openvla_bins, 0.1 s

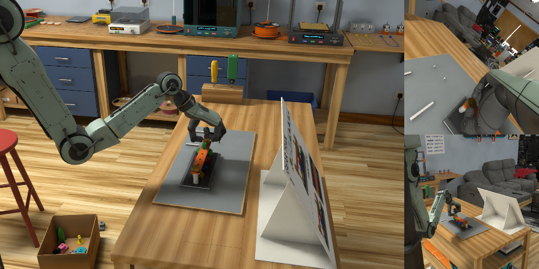R 17 29 1377, 0 89 46, 100 -4 7, 14, tips 24 33 128, 23 79 131, 8 54 84, -13 50 75. Base. Camera 740, 1 -88 -47

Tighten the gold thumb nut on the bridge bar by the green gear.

128 128 128 128 128 128 25 124 129 128 132 126 128 128 128 128 128 128 128 128 128 128
